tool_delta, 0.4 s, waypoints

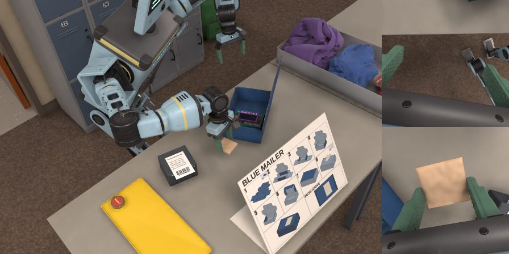R 28 1045 922, 12 99 -8, -59 0 -81, 57. L 92 1016 1424, 7 99 -12, -88 0 -48, 110. Base. Camera 1188, -7 72 70, 100 9 0

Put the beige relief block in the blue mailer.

R469356503503501482490 L500500500 B500500500
